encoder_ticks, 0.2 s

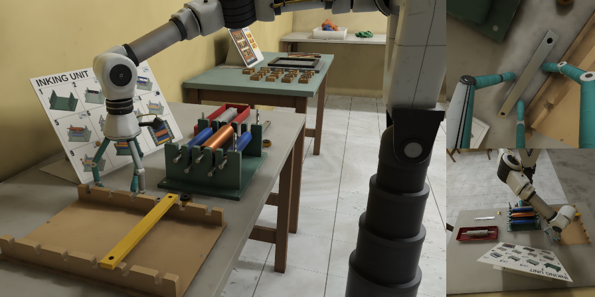R joints 89 -1 -120 48 -71 66 141, 622 89 14, 0 0 -100, 9 100 0, 68, tips 0 -18 200, 45 26 200, -45 26 200. Torso joints 368. Camera 179 836 457, 24 -90 -37, -97 -26 0
3058,2040,683,2592,1236,2800,3647,68,0,-18,200,45,26,200,-45,26,200,368

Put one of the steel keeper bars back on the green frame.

3056,2039,684,2588,1237,2801,3645,68,0,-18,200,45,25,200,-45,25,199,368
